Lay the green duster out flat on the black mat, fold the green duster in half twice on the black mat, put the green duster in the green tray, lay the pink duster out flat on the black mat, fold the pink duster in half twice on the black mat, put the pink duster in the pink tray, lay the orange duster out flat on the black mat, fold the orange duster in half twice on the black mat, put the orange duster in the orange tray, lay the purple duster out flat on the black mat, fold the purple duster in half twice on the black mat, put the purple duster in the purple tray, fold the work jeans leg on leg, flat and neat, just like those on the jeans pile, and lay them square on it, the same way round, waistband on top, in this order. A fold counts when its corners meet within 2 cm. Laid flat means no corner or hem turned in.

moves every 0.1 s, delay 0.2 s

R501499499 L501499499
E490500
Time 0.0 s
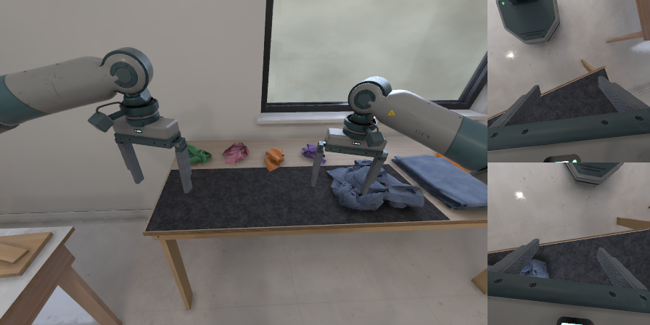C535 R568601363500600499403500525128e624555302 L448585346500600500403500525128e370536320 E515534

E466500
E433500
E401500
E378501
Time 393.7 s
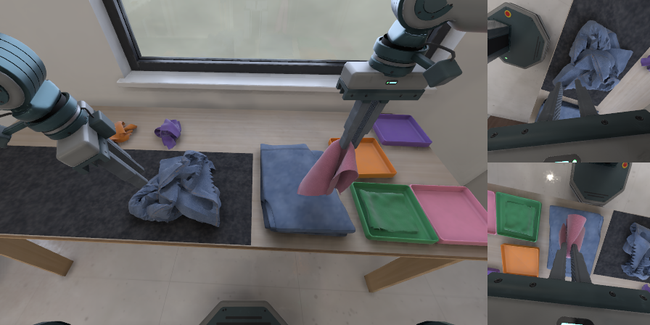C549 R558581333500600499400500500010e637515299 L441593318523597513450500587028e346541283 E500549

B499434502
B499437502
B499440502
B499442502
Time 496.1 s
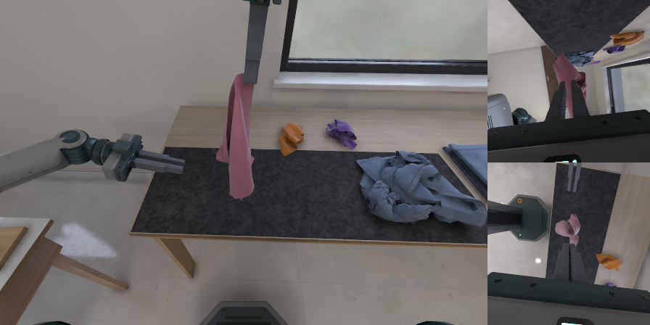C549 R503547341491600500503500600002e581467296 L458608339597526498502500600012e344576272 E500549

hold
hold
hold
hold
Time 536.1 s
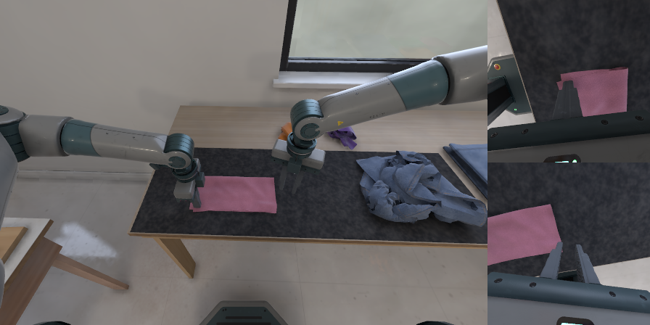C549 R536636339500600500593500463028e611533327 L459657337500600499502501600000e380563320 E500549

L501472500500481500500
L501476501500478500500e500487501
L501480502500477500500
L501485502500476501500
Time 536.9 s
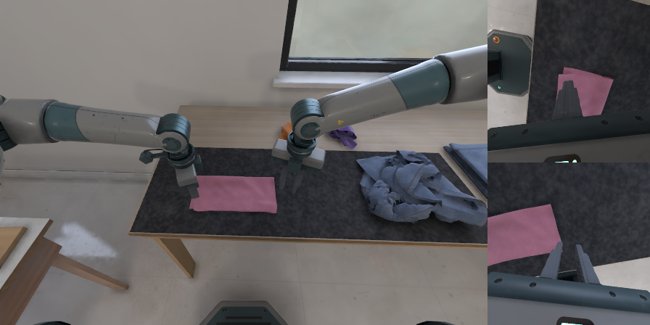C549 R536636339500600500593500463028e611533327 L460643338500600500462500592000e379556320 E500549

hold
L500499500500498500500
hold
hold
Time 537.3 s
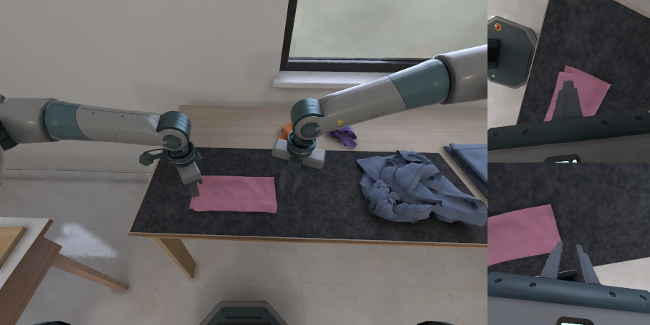C549 R536636339500600500593500463028e611533327 L460642338500600500453500588000e379556320 E500549

hold
R496506497501496500472 L500504498500497500500
R492514496501492500500 L500508497500494500500
R486522494500487500500e482513512 L502514496500490500500
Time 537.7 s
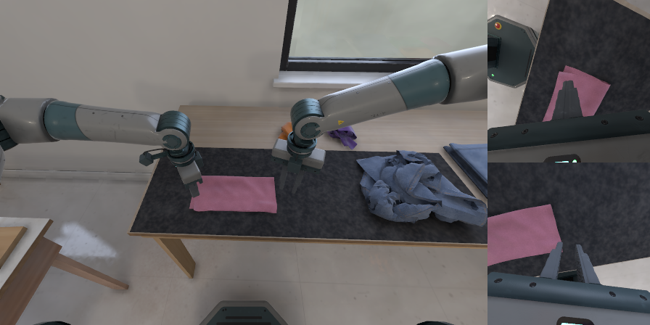C549 R536636339500600500593500464019e611533327 L460642338500600500451500587000e379557320 E500549

R482527493500483500500 L503518495500487500500
R479531492500480500500 L504520494500486500500
R479532491500480500500 L503520493500485500500
R482528492500483500500 L503516494500487500500
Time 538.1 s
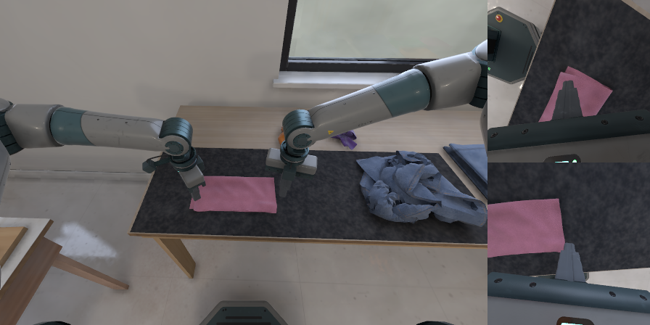C549 R531645338500600500598500480000e605538331 L460648337500600500441500581000e380561321 E500549

R487521494500487500500 L502512495500490500500
R492512496
R496506498501496501500
hold
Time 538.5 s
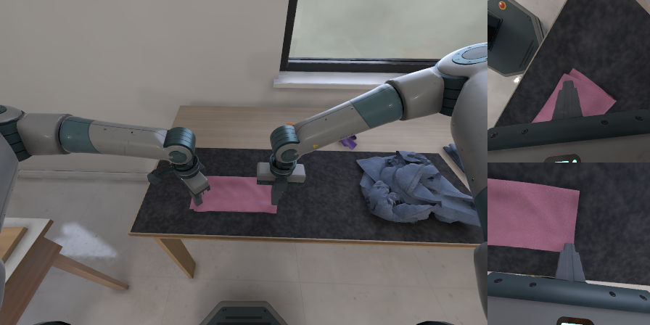C549 R526653336500600500600500496000e599544334 L461653335500600500432500573000e381565320 E500549

hold
R500499499500500500500
hold
hold
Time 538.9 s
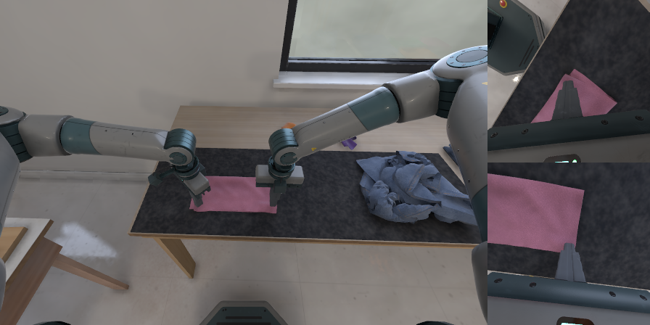C549 R525653336500600501600500497000e599544334 L461653335500600500431500572000e381565321 E500549

R500503499 L500503499
R500507498 L500506499
R499512497 L501511498
R499515497e494509503 L501514498
R499514497 L501513498
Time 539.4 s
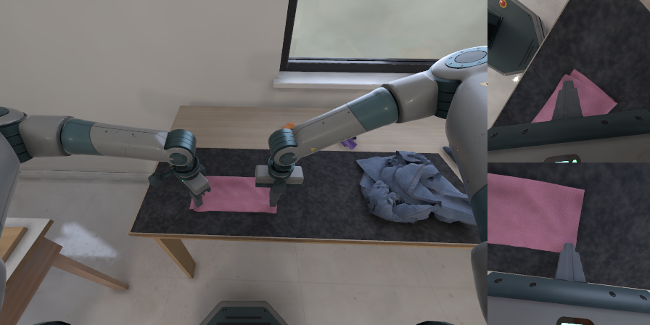C549 R525655336500600500600500497000e598546334 L461654335500600500431500572000e381566320 E500549

R500511497 L500510498
L500506499
R501503499
hold
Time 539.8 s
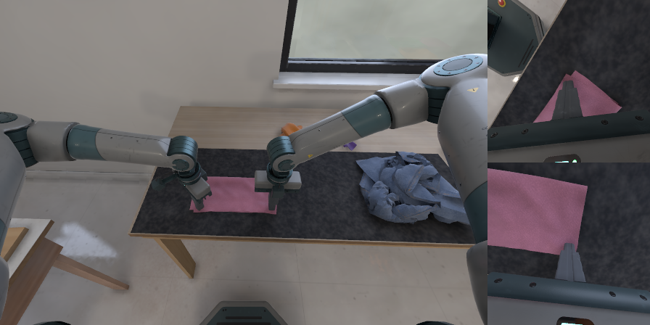C549 R525660335500600500600500497000e597548335 L461659335500600500431500573000e382569320 E500549

hold
L499502500
L497502501
L494502502
L492503504
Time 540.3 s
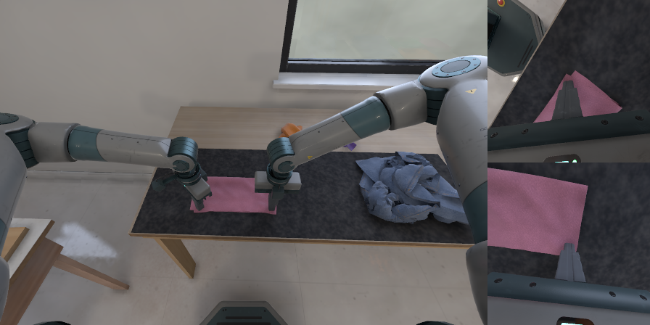C549 R525660336500600501600500497000e597549335 L461659335500600500431500573000e381569321 E500549

L490503505
L490503506
L491502505
L492502504
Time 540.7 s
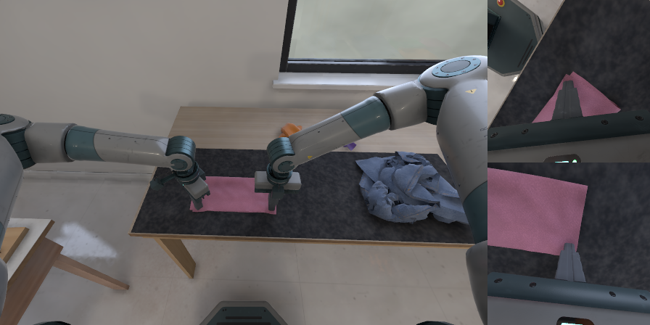C549 R525660336499600501600501497000e597549335 L459659337501600500431501573000e379569320 E500549

hold
hold
hold
hold
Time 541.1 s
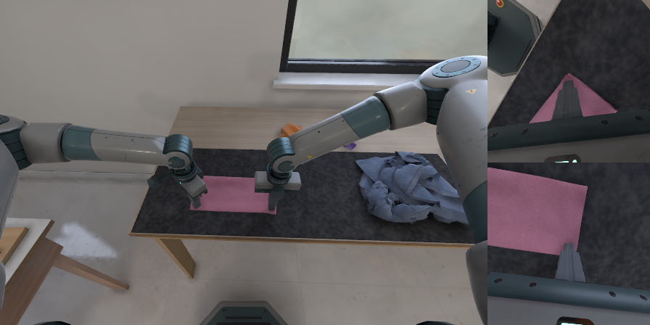C549 R525660336499600501600501497000e597549335 L458659338501600500431501573000e379568319 E500549

R501499499 L497495500
R501495499 L497488500501499501500
R500488499 L498480500501496501500
R500480499 L500474500500492500500
R499475500 L500474499500487500500
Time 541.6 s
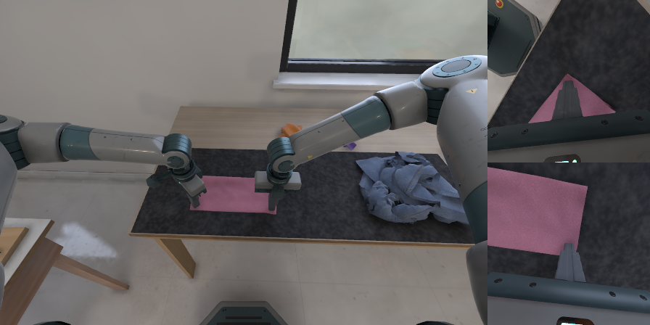C549 R525659335500600500600500497000e597548334 L457658337500600500431500572000e378567318 E500549

R499474501 L500477500500482500500
R498474504 L501480500500479500500
R497474508e498482499 L501484500500478500500
R496476511 L501486500500478500500
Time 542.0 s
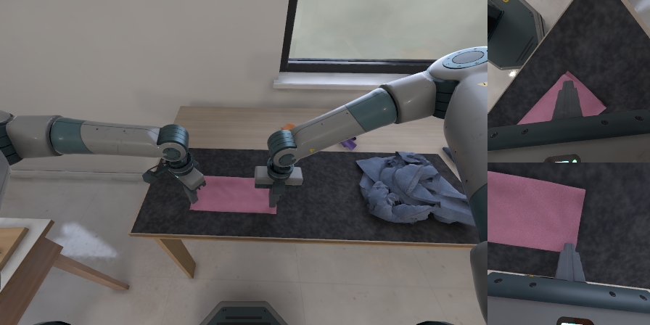C549 R525652336500600501600500497000e598543334 L457650338500600500421500561000e377564318 E500549

R494477515 L502489499500478500500
R491478520 L502491499500477500500
R490479524 L503493499500478500500e504498503
R491482523 L503496500500482500500
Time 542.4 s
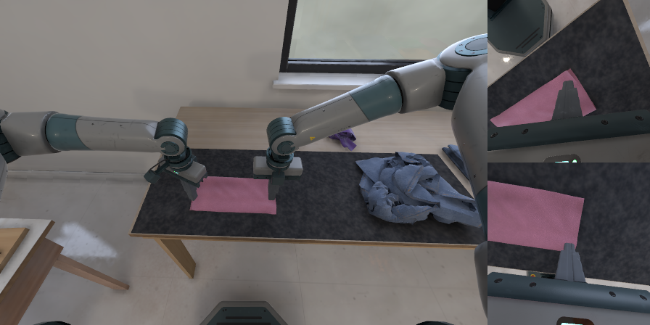C549 R523645340500600500600500497000e597538334 L457647338500600500409500541000e377563318 E500549

R493487518 L502498500500486500500
R496492510
R498496504 L501499499
hold
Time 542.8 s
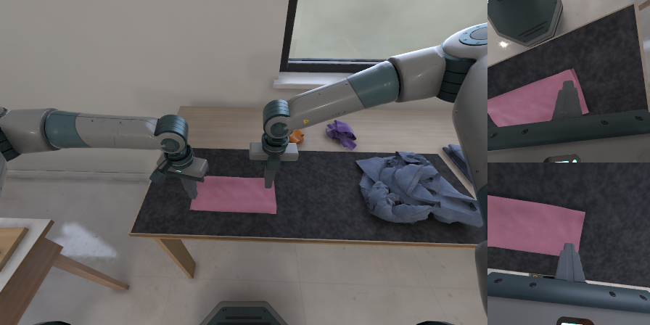C549 R520639347500600500600500497000e595535334 L458645338500600500402500522000e377562318 E500549

hold
hold
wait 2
L501499499
hold
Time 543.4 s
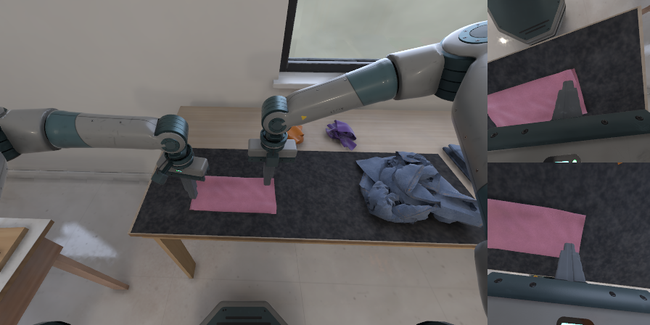C549 R520639347500600500600500497000e595535334 L458645338500600500402500520000e377562318 E500549

hold
R492498506498500500538 L500499500500499500538
R483497513496500500500 L499500500500497500500
R469497522494500500500 L498500500500496499500
R458497527492500500500e454512514 L496501499500495499500
R449497529491500501500 L496501499500494498500
R444496529490500501500 L496502498500493498500
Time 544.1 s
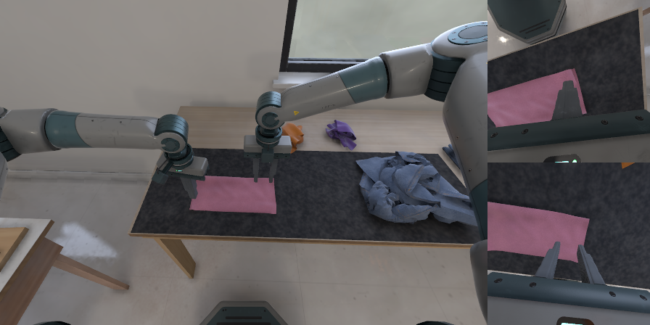C549 R514638352500600496600500497038e587538337 L458645338501600500401501517018e376562318 E500549

R440498526489500501500 L496504497499493498500
R439501522490500501500 L497506497499493498500
R438505516490500500500 L498507498500493498500
R437509512491499499500 L499507498500494499500
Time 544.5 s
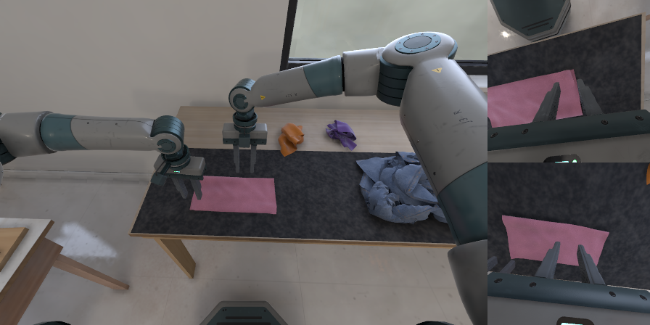C549 R497638361500599484600500497038e567544340 L457646338503600500401503510038e374564316 E500549

R437513508492499499500 L500508498500495499500
R439517505493499499500 L500509498
R445523503494500499500 L500512499
R452529501496500499500 L501514499
